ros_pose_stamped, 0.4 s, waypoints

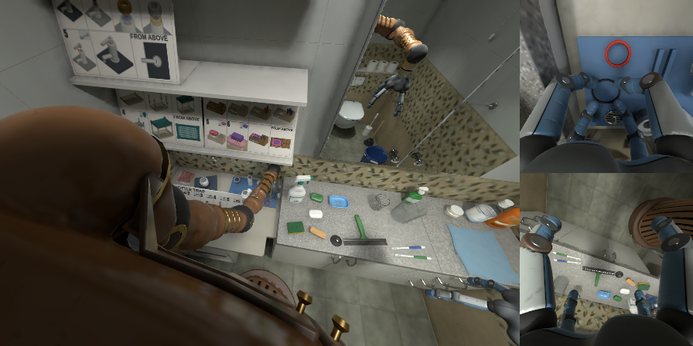R 388 -507 478, 0 0 -100, 0 100 0, 195, tips 0 -110 179, 109 0 179, 0 109 179, -109 0 179. L 652 299 26, 0 0 -100, -93 38 0, 50, tips 0 34 179, 34 0 179, 0 -36 179, -33 0 179. Base. Head 33 54. Camera 96 36 1123, 49 32 -81, 54 -84 0
right_pose: {position: {x: 0.3883, y: -0.5066, z: 0.4779}, orientation: {x: -0.001, y: -1.000, z: -0.001, w: 0.001}}
right_gripper: {position: 0.1954}
right_thumb: {thumb_x: 0.0000, thumb_y: -0.1096, thumb_z: 0.1789}
right_index: {index_x: 0.1094, index_y: -0.0001, index_z: 0.1790}
right_middle: {middle_x: 0.0000, middle_y: 0.1094, middle_z: 0.1790}
right_ring: {ring_x: -0.1094, ring_y: -0.0001, ring_z: 0.1790}
left_pose: {position: {x: 0.6522, y: 0.2991, z: 0.0262}, orientation: {x: 0.557, y: -0.830, z: 0.001, w: 0.000}}
left_gripper: {position: 0.0497}
left_thumb: {thumb_x: 0.0000, thumb_y: 0.0336, thumb_z: 0.1787}
left_index: {index_x: 0.0342, index_y: 0.0001, index_z: 0.1789}
left_middle: {middle_x: 0.0000, middle_y: -0.0357, middle_z: 0.1786}
left_ring: {ring_x: -0.0335, ring_y: 0.0004, ring_z: 0.1789}
base: {forward: 0.0000, left: 0.0000, turn_left: 0.000}
head: {pan: 0.574, tilt: 0.944}

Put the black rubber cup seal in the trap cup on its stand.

right_pose: {position: {x: 0.3887, y: -0.5065, z: 0.4779}, orientation: {x: -0.001, y: -1.000, z: -0.001, w: 0.001}}
left_pose: {position: {x: 0.6490, y: 0.3030, z: 0.0431}, orientation: {x: 0.561, y: -0.828, z: 0.001, w: 0.000}}
left_gripper: {position: 0.0251}
left_thumb: {thumb_x: 0.0000, thumb_y: 0.0269, thumb_z: 0.1766}
left_index: {index_x: 0.0269, index_y: 0.0002, index_z: 0.1753}
left_middle: {middle_x: 0.0000, middle_y: -0.0270, middle_z: 0.1752}
left_ring: {ring_x: -0.0261, ring_y: 0.0004, ring_z: 0.1753}
